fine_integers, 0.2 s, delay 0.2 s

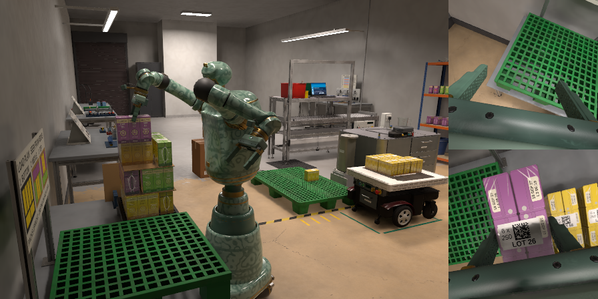R 535 -29 627, 34 0 -94, 1 -100 0, 75. L 221 560 514, 74 16 -66, 21 -98 0, 110. Base. Camera 713 1682 838, -36 -91 -22, -93 36 0
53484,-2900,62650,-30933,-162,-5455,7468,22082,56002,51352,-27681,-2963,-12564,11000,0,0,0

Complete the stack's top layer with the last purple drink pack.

53012,-2964,60185,-30913,-153,-5513,6315,21992,55912,51430,-27669,-2957,-12581,11000,0,0,0
